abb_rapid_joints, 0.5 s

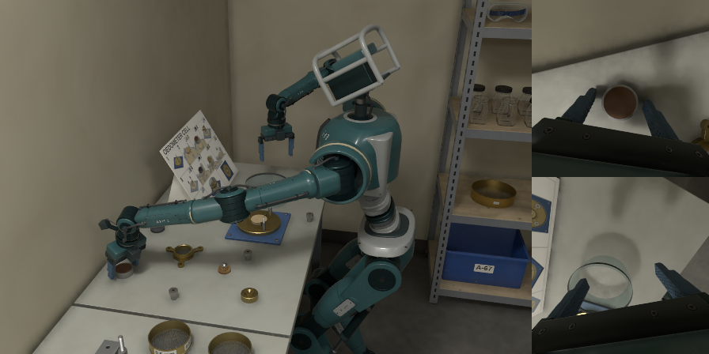R joints 125 57 -125 124 -77 76 -71, 369 -235 141, 0 0 -100, -75 -66 0, 110. L joints 83 41 -102 36 111 -59 -32, 648 441 21, 31 -13 -94, -37 -93 0, 78. Torso joints 343. Base. Camera -175 1576 989, 28 -85 -45, -95 -30 -1
T_ROB_R: MoveAbsJ [125.2,56.8,-124.7,124.3,-76.7,76.3,-70.8], vmax, fine, tool0;
T_ROB_R: g_MoveTo 110.0;
T_ROB_L: MoveAbsJ [83.0,40.9,-101.7,35.8,110.8,-59.3,-31.7], vmax, fine, tool0;
T_ROB_L: g_MoveTo 77.8;
Set_torso [343.2];
Set_base [0.0,0.0,0.0];

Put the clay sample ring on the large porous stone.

T_ROB_L: MoveAbsJ [83.0,41.0,-101.6,35.9,110.7,-59.2,-31.6], vmax, fine, tool0;
T_ROB_L: g_MoveTo 37.8;
Set_base [-0.2,-0.1,0.0];
